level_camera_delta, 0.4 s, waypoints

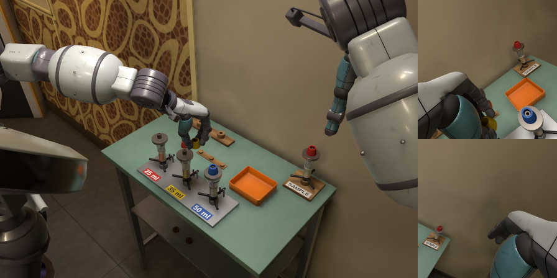R 260 389 550, 0 100 0, 75 0 66, 119, tips 21 -13 152, 30 130 154, 6 130 155. L -58 707 853, 0 100 -1, -76 0 -65, 19, tips 21 -39 153, 34 -77 155, 9 -80 155. Base. Camera 934, -1 63 77, 100 2 0

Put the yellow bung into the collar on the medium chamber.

R500500500500500500500t500500500 L465525526500500500485t501493498i500504498m500503499 B500500500
